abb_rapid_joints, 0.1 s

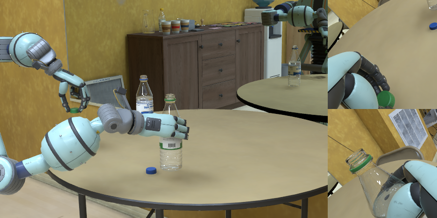R joints -12 30 56 107 57 -53 53, 428 -645 897, 86 33 -39, 36 -93 0, 34, tips 15 21 123, 20 69 124, 4 70 125, -13 79 121. L joints 86 -5 -87 102 52 -78 65, 401 -224 898, 0 0 -100, -72 69 0, 24, tips 15 -27 124, 24 -65 125, 6 -66 125, -11 -43 56. Torso joints 312. Camera -678 -1660 1294, 71 67 -22, 68 -73 -3
T_ROB_R: MoveAbsJ [-12.0,29.8,56.1,107.1,57.3,-53.0,53.0], vmax, fine, tool0;
T_ROB_R: g_MoveTo 34.0;
T_ROB_R: Set_thumb [14.5,20.8,122.8];
T_ROB_R: Set_index [20.4,69.3,124.2];
T_ROB_R: Set_middle [4.2,70.3,124.9];
T_ROB_R: Set_ring [-12.7,78.8,121.5];
T_ROB_L: MoveAbsJ [85.6,-4.9,-87.1,101.8,52.2,-77.8,65.0], vmax, fine, tool0;
T_ROB_L: g_MoveTo 24.2;
T_ROB_L: Set_thumb [15.4,-26.7,124.1];
T_ROB_L: Set_index [24.1,-65.3,125.2];
T_ROB_L: Set_middle [6.5,-66.5,125.3];
T_ROB_L: Set_ring [-10.7,-43.3,55.8];
Set_torso [312.1];

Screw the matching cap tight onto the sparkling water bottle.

T_ROB_R: MoveAbsJ [-14.1,27.4,54.0,113.9,59.4,-54.8,53.1], vmax, fine, tool0;
T_ROB_R: g_MoveTo 19.5;
T_ROB_R: Set_thumb [16.5,43.8,117.5];
T_ROB_R: Set_index [20.8,55.1,121.0];
T_ROB_R: Set_middle [4.5,61.1,121.5];
T_ROB_R: Set_ring [-12.3,72.6,120.5];
T_ROB_L: MoveAbsJ [93.9,-7.7,-86.5,98.9,56.7,-88.2,82.8], vmax, fine, tool0;
T_ROB_L: g_MoveTo 9.7;
T_ROB_L: Set_thumb [16.4,-42.5,120.1];
T_ROB_L: Set_index [22.9,-57.4,123.2];
T_ROB_L: Set_middle [6.2,-57.6,122.3];
T_ROB_L: Set_ring [-10.8,-43.4,55.8];
